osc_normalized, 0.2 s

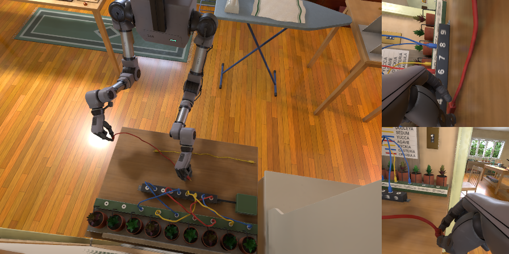R 590 -152 87, 17 51 -84, 99 -10 14, 0, tips 15 37 124, 21 57 125, 5 45 63, -12 43 56, -28 40 51. L 681 285 17, 49 55 -68, -83 53 -18, 11, tips 15 -28 125, 22 -64 126, 5 -44 74, -11 -40 66, -27 -38 59. Base. Camera 1010 338 1158, -48 -8 -87, -22 97 3

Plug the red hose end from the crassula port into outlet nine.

[0.000, 0.000, 0.000, 0.000, 0.000, 0.000, 0.99, 0.000, 0.000, 0.000, 0.000, 0.000, 0.000, 0.000, 0.000, 0.000, 0.000, 0.000, 0.000, 0.000, 0.000, 0.000, 0.013, -0.005, 0.018, 0.000, 0.000, 0.000, 0.78, 0.000, 0.000, 0.000, 0.000, 0.000, 0.000, 0.000, 0.000, 0.000, 0.000, 0.000, 0.000, 0.000, 0.000, 0.000, 0.000, 0.000, 0.000]
